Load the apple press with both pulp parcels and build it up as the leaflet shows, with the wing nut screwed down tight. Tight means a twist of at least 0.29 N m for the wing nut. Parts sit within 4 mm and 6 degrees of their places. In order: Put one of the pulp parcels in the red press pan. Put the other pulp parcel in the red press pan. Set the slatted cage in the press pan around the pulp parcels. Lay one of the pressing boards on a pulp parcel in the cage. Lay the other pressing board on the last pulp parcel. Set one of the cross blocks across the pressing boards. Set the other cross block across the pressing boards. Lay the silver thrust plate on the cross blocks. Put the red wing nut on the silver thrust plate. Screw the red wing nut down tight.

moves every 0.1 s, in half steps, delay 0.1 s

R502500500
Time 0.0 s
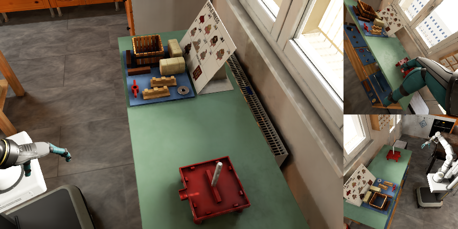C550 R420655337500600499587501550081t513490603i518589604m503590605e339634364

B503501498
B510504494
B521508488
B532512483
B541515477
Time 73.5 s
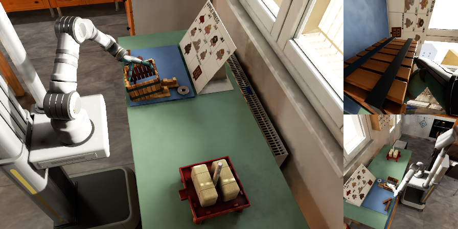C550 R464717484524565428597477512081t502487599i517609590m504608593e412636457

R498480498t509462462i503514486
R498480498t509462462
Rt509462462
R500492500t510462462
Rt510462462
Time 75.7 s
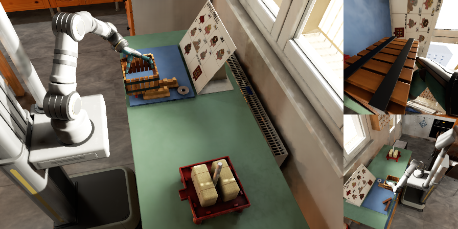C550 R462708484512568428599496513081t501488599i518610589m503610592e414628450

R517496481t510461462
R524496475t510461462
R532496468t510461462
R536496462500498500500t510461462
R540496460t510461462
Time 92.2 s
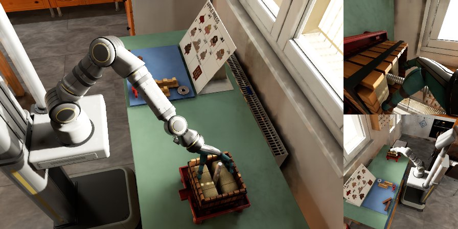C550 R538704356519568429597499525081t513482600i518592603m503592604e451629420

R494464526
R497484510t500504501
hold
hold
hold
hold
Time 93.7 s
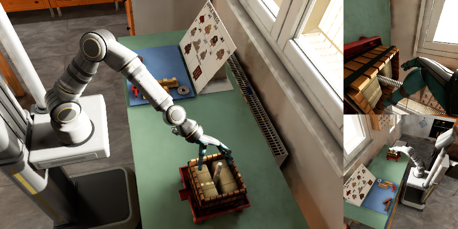C550 R537698360519568429597499525081t513489603i518589604m503590605e445624420

hold
R500498502t500502501i500497501m500499500
R499494510502496502500t500511501i500491501m500493500
R497490522502492504500t500517501i500486501m500488500
R490484539504486504500i500487500m500488500
R483480555504482506500t500511500i500489500m500488500
R474480573506476508500t500511500i500488500m500488500
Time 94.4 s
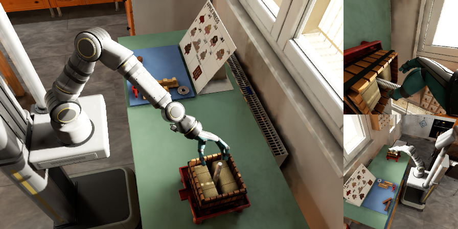C550 R536696365521569431595501530058t513505604i518574605m503578605e442621418

R469482586507472510500t500506500i500495500m500488500
R464486596507468512500t500504500i500495500m500495500
R462488600507468512500t500499500i500499500
R462490602507468510500t500509499i500493499m500498499
R460494602507468510500t500501500i500499500m500498500
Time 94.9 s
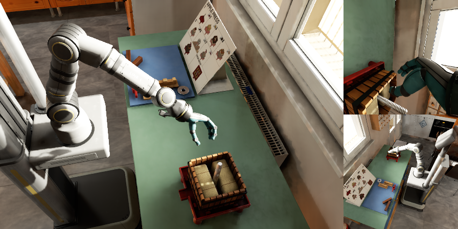C550 R528693384530574439586506550040t513513604i517565605m503566605e428613408

R460498602507468512500t500507499i500495499m500497500
R460502602507466512500t500498500i500502500
R460506602509466513500m500499500
R460508600509466513500
R458510600509468513500
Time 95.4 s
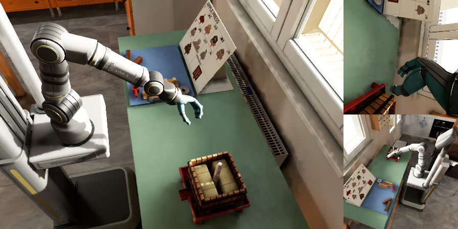C550 R518693408537580452569510571035t513515604i518563605m504563605e417610404

R458510598509468513500
R458512596509468513500
R458514594509468513500
R458518592509468513500
R456520592509466513500
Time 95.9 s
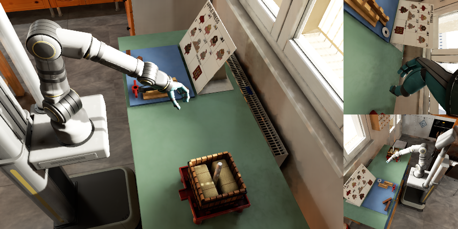C550 R508695429540585466550511586036t513515604i518564605m504563605e414610407

R456522592509466513500
R456524592507468512500
R457526590507468512500
R455530587507468512500e531506486
R453534585509468513500
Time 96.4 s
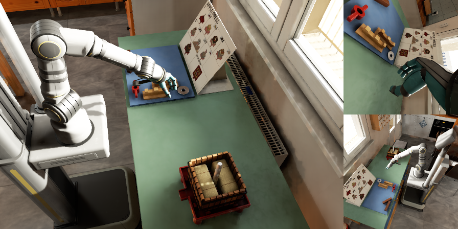C550 R498701449538590480526510596036t513515604i518564605m504563605e417610406

R453540583509468511500
R451544581509468511500
R451548581507468510500
R451554575507468512500
R452558569507468512500
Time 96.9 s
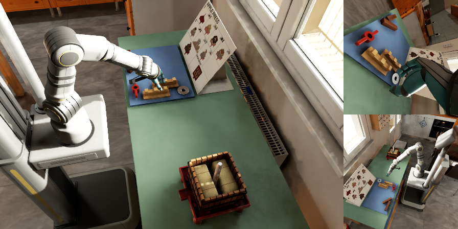C550 R486711467533594494502506600036t513515604i518564605m504563605e430614402

R454558557507470512500
R461552546508474508500
R470540532506480506500
R477528523504486504500
R487516511
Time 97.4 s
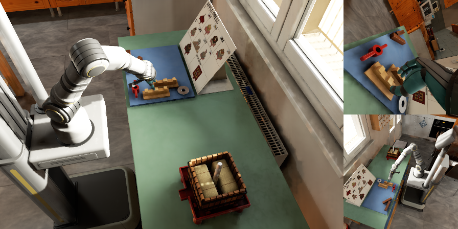C550 R478721477527596503484501599036t513515604i518564605m504563605e444621401

R494508504502496502500
hold
hold
hold
R500510500
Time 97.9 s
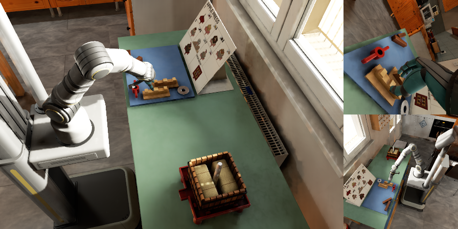C550 R477723478527596505482500598036t513515604i518564605m504563605e445622400

R502522500500502500500
R502532502
R502534502
R500530500
R500528500
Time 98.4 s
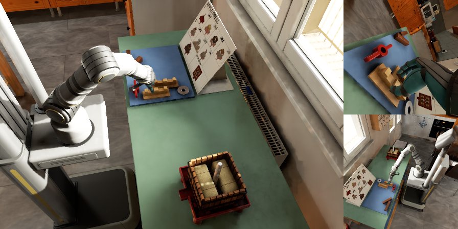C550 R477729478527596504483500599036t513515604i518564605m504563605e450627400

R500526498
R500526498
R502518498
hold
hold
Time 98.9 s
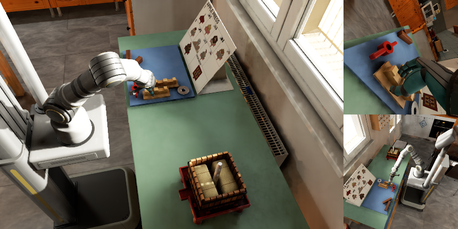C550 R477733478527596504483500599036t513515604i518564605m504563605e454630399

hold
Rt500502500i500498500m500498500
Rt500508500i500492500m500492500
Rt500512500i500489500m500489500
Rt500511500i500489500m500489500
Rt500502500i500499500m500499500
Rt500506498i500498499m500500499
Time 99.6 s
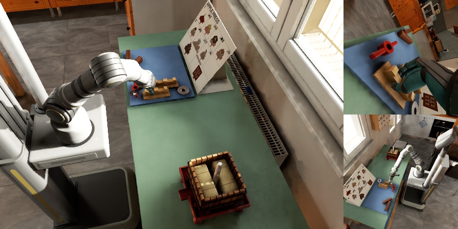C550 R477733478527596504483500599017t513524605i518554605m503554606e454630399

Rt501513495i500494497m500498498
Rt501515495i500491497m500496498
Rt501515495i499489497m500493498
hold
hold
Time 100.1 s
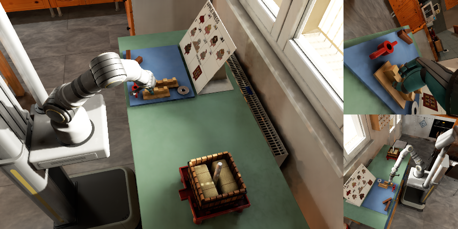C550 R477733478527596504483500599015t513526603i518554605m503554605e454630399

Rt501515495i500489496
hold
hold
hold
hold
